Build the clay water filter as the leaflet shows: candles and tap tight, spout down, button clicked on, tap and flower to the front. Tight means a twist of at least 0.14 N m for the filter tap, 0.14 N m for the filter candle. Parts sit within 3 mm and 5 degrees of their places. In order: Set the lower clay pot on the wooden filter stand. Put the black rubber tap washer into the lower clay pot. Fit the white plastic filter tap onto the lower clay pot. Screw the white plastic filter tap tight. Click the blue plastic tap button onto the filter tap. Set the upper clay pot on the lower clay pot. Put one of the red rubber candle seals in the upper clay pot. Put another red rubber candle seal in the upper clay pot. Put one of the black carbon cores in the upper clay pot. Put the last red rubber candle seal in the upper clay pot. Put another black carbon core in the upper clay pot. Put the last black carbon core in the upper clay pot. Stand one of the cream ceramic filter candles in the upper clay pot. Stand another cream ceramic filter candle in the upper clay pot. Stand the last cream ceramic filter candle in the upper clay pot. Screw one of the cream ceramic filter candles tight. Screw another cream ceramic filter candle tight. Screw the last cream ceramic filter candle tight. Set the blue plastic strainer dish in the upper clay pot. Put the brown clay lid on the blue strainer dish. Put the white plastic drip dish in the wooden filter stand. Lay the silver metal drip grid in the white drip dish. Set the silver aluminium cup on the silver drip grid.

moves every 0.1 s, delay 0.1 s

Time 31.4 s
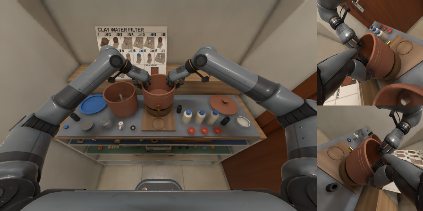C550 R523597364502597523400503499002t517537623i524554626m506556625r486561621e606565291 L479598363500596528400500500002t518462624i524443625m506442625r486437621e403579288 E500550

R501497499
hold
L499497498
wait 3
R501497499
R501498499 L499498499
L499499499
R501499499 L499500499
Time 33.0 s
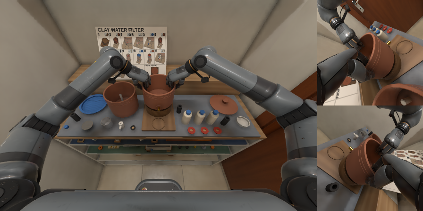C550 R523598365502597523400502499002t517536623i524554626m506556625r486561621e606565292 L479598363501596528400501500008t518463624i525438626m506439625r486438619e403580288 E500550

R501499499 Lt497546499i504463499m500459501r501523453
Lt500535498i502477497r500515455
L492500502500498501500t501522496i501490498m500485498r500511468
L496502499t501510497i501493498m500491497r500501488
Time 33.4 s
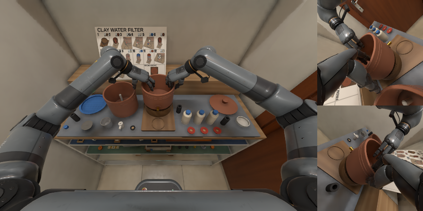C550 R523598364502597523400502499002t517537623i524555626m506557625r486561621e607565292 L478598363500596528400500500092t517508624i529399625m506399626r487460570e403579288 E500550

Li501495498m500494498r500500496
Lr500500498
R501501500t503514495i499488496m500496498r500498499
Rt500499500i500499500m500499500r500499500
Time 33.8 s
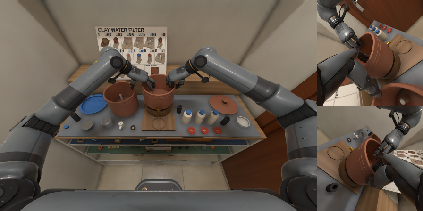C550 R523598364502597523400502499002t517537623i524554626m506556625r486561620e607565292 L478599363500596528400500499096t517513622i529398625m506393624r487460566e403580288 E500550

Ri500501500m500501500r500501500 Lr500500501
Rt500499500i500504501m500502500r500502500
Rt500499500i500503500m500503500r500503500
Rt500498500i501506501m500503500r500504500
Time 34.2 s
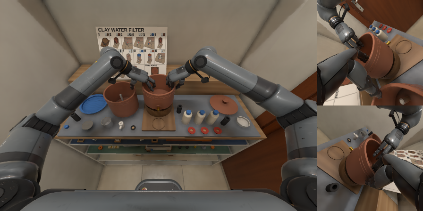C550 R523598364502597523400503499007t517534623i524557627m506559625r486563621e607565292 L478599363500596528400500499096t517513622i529398625m506393624r487460567e403580288 E500550

Rt500492500i501512499m500508500r499509500
Rt500487500i501515498m500513499r499515500
Rt500487500i501510497m500513499r499512500
Rt500493500i501507499m500508500
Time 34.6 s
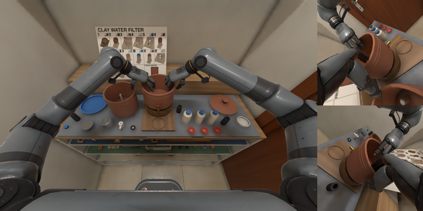C550 R524598364502597523400503499031t517523623i526570625m506571624r485576621e607565292 L478599363500596528400500499096t517513622i529398625m506393624r487460567e403580288 E500550

Rm500503500r500501500
Rr500497500
Rr500496500
Rr500496500
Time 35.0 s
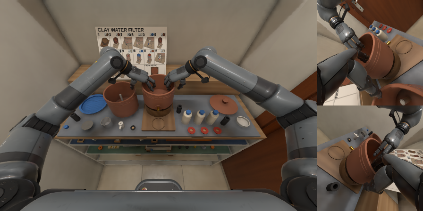C550 R524598364502597523400503499036t517520623i526573625m506574624r485576621e607565292 L478599363500596528400500500096t517513622i529398625m506393624r487460567e403580288 E500550

hold
hold
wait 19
L500498500
R500501500 L500496500
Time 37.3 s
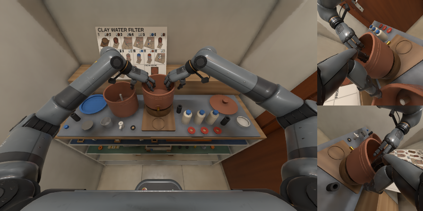C550 R524598364502597523400503499036t517520623i526573625m506574624r485573621e607565292 L478598363500596528400500500096t517513622i529398625m506393624r487460567e403579288 E500550

Re501495499 L500493500e499494500
Re501492499 L500490500e499490499
Re500491498 L500488500e500487499
Re500491498 L500486499e500486499
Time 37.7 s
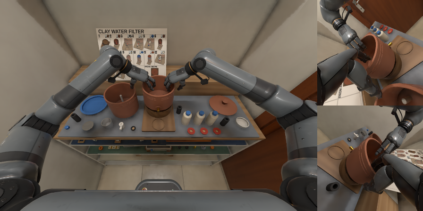C550 R524602364502597523400503499036t517520623i526573625m506574624r485573621e607566291 L478598363500596528400500499096t517513622i529398625m506393624r487460567e403579288 E500550

Re500490498 L500484500e500484499
Re499490498 L500483500e500482499
Re499489498 L500481500e499480499
Re499488498 L500480499e499480500
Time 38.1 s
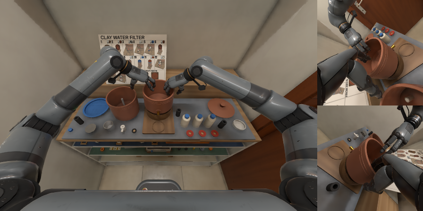C550 R523610365502597523400503499036t517520623i526573625m506574624r485573621e606569290 L478598363500596528400500499096t517513622i529397625m506393624r487460567e403579288 E500550

Re499488498 L500479500e500480500
Re499487498 L500479500e500480500
Re499488498 L500479500e500480500
Re498489498 L500480500e500481500
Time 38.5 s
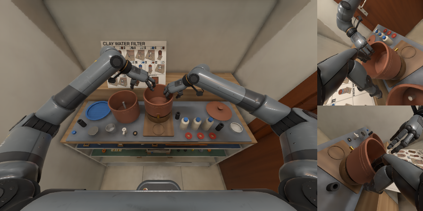C550 R524619365502597523400503499036t517520623i526573625m506574624r485573621e606573290 L478598363500596528400500500096t517513622i529397625m506393624r487460567e403579288 E500550

Re498488498 L500481500e500481499
Re498489498 L500484500e500482499
Re499491499 L500486500e499485499
Re499492499 L500488500e499488500
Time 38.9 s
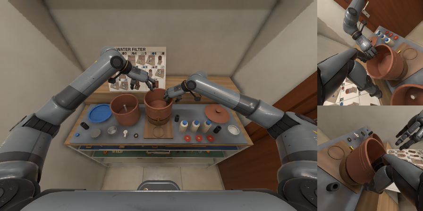C550 R524627364502597523400503499036t517520623i526573625m506574624r485573621e605576289 L478598363500596528400500499096t517513622i529397625m506393624r487460567e403579288 E500550

R500499500e499494499 L500489500e500490500
Re499495499 L500492500e500493499
R500499500 L500495499e500496499
hold
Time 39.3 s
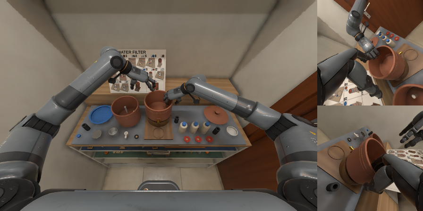C550 R524631365502597523400503499036t517520623i526573625m506574624r485573621e604577289 L478599363500596528400500499096t517513622i529397625m506393624r487460567e403580288 E500550

hold
hold
hold
hold
L500500500
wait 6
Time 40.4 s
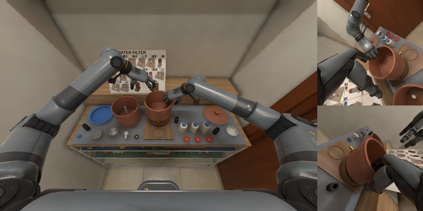C550 R524631365502597523400503499036t517520623i526573625m506574624r485573621e604577289 L478599363500596528400500499096t517513622i529396624m506393624r487460567e403580288 E500550

hold
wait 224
L499501496500499500500t500499501i500499500m500501500
L498503492499497500500t500497501i500502500m500503500
L496505486498494499500i500502501
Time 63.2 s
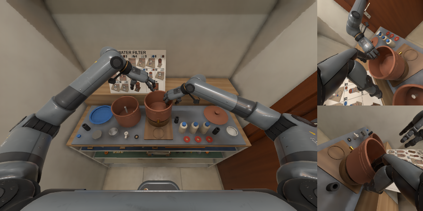C550 R524631365502597523400503499036t517520623i526573625m506574624r485573621e604577288 L478599362499596528400500498096t517513622i529395624m506394624r487460567e402580287 E500550

L494507479497492499500t500498501i500505501m500503500
L492510472497489499500t500495501m500505500
L491511467496487499500t500493502i500504501m500503501r500500499
L490513464495486499500t500498500i500501499m500502500r500500499
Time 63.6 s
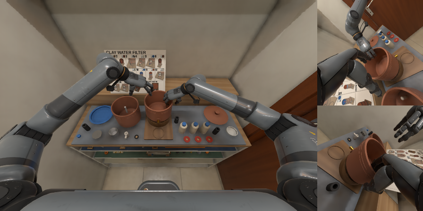C550 R524631365502597523400503499036t517520623i526573625m506574624r485573621e604577289 L476603351497597523401501484091t517508623i528400625m506399624r487460567e394583277 E500550

L490514464495486499500t500495500i499506500m500506500r500500499
L490515465495486498500t500493500i499509500m500511500r500500501
L490516466495486499500i499506500m500512500r500500501
L490519469495486499500t500491500i500504500m500505500
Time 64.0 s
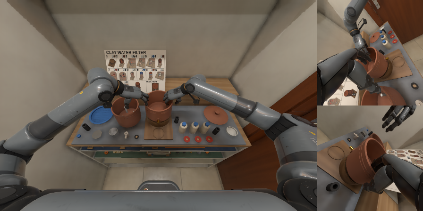C550 R524631365502597523400503499036t517520623i526573625m506574624r485573621e604577289 L471609335496599515407502462076t517500624i528408625m506407625r487460567e387585261 E500550

L491524474495487499500t500495500i500503500m500505500
L493530481496489498500i500504500m500505500
L494535486497490498500t500497500i500504500
L494539491497491499500i500504500m500505500
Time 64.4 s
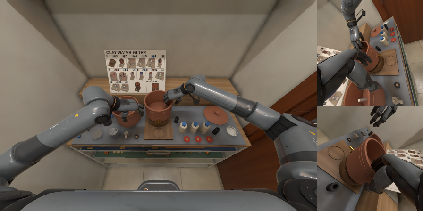C550 R524630365502597523400503499036t517520623i526573625m506574624r485573621e605577289 L468621325496600508416501445065t517495624i527412625m506414625r487460567e385589248 E500550

L494540494497491499500i500504500m500505500
L495541495498492498500t499497500i500504500
L495541496498492498500t499497500i500504500m500504500
L495539497499493499500t500497500i500504500m500502500
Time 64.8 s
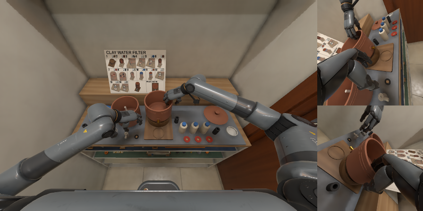C550 R524631365502597523400503499036t517520623i526573625m506574624r485573621e605577289 L466638322498600504424501435057t517491624i527417625m506419625r487460567e388595239 E500550

L496536498499495500500t500497500i500504500
L497532500499497500500t500497500
L498529501500498499500t500496500
L499526501t500498500i500502500m500502500
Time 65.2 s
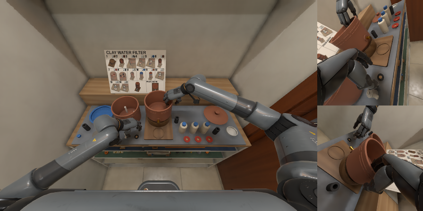C550 R524630365502597523400503499036t517520623i526573625m506574624r485573621e605577289 L464654322499600501429500429050t517488624i526421625m506421625r487460567e391600236 E500550

L500523501t500494499i500504499m500504499r500500497
L500520502t500499500i500500499m500500499r500500499
L500517502i500499500m500499500
L501514501t500501500r500500501
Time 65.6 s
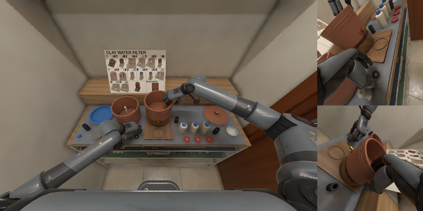C550 R524630365502597523400503499036t517520623i526573625m506574624r485573621e605577289 L464664322499600502429501429045t517484624i526423624m506423624r487460565e394603236 E500550

L501511500r500500501
L500509500
L499508499
L499507500
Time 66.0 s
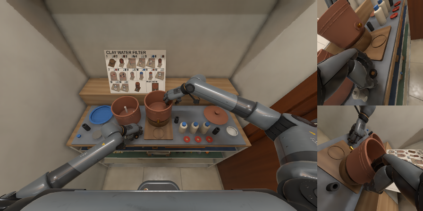C550 R524631365502597523400503499036t517520623i526573625m506574624r485573621e605577289 L464669323499600502429501429046t517485624i526422625m506422625r487460566e395604235 E500550

L500505500
L501503500
L500502500
hold
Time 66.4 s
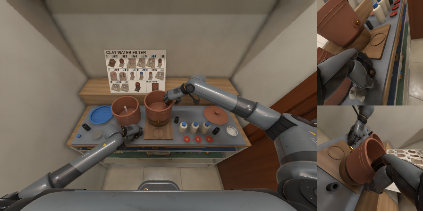C550 R524631365502597523400503499036t517520623i526573625m506574624r485573621e605577289 L464671323499600502429501429046t517485624i526422625m506422625r487460567e396604235 E500550

hold
L500501500
Lt500497500i500503500m500503500
Lt500495500i500505500m500505500
Lm500505500
Lt500495500i500505500m500505500
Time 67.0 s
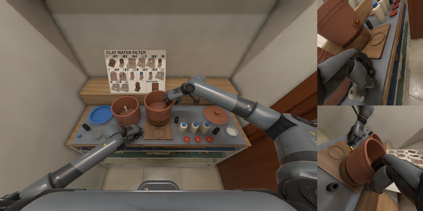C550 R524630365502597523400503499036t517520623i526573625m506574624r485573621e605577289 L464671323499600502429500429042t517483624i526425625m506425625r487460567e396605236 E500550

Lt500495500i500505500m500505500
Li500505500m500505500
Lt500495500i500505500m500505500
Lt500494500i500505500m500505500
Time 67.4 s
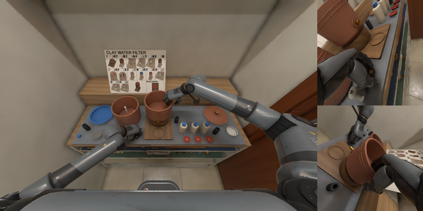C550 R524630365502597523400503499036t517520623i526573625m506574624r485573621e605577289 L464671323499600502429500429034t516481624i526431625m506431625r487460567e396605236 E500550

Lt500494500i500505500m500505500
Lt500493500i499505500m500505500
Lt500493500i499505500m500499500
Lt500492500i499506500
